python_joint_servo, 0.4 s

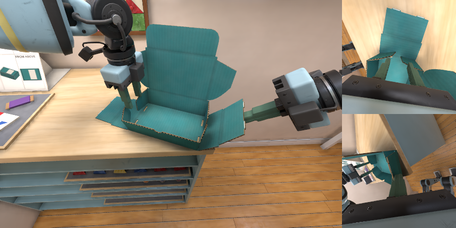R joints 91 67 -34 131 103 -72 82, 440 -196 947, 27 65 -71, -26 -66 -71, 0. L joints 154 21 -112 88 -63 80 -52, 554 93 923, 3 -1 -100, 93 -37 4, 46. Torso joints 280. Base. Head -3 46. Camera 232 -4 1182, 70 -4 -72, -5 -100 0
right.servo_j([1.591, 1.173, -0.596, 2.291, 1.792, -1.252, 1.429])
right.gripper.move(0.000)
left.servo_j([2.691, 0.371, -1.953, 1.538, -1.108, 1.395, -0.910])
left.gripper.move(0.046)
torso.move(0.280)
base.move(0.000, 0.000, 0.000)
head.move(-0.051, 0.800)

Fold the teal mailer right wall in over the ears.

left.servo_j([2.693, 0.378, -1.956, 1.558, -1.129, 1.372, -0.896])
left.gripper.move(0.038)
